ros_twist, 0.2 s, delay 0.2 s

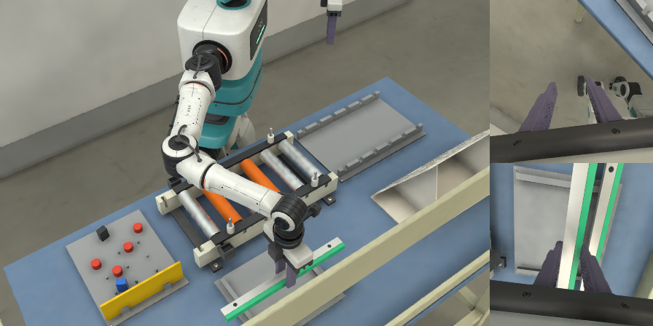R 376 -656 97, 0 0 -100, 76 -66 0, 31. L 331 296 159, 0 0 -100, 16 -99 0, 52. Base. Camera 481 -1326 1248, -19 65 -74, 97 26 -2

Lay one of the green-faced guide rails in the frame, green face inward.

right_twist: {linear: {x: -0.017, y: 0.011, z: 0.079}, angular: {x: 0.00, y: 0.00, z: 0.87}}
right_gripper: {position: 0.021}
left_twist: {linear: {x: 0.000, y: 0.000, z: 0.000}, angular: {x: 0.00, y: 0.00, z: 0.00}}
left_gripper: {position: 0.051}
cmd_vel: {linear: {x: 0.000, y: 0.000}, angular: {z: 0.00}}
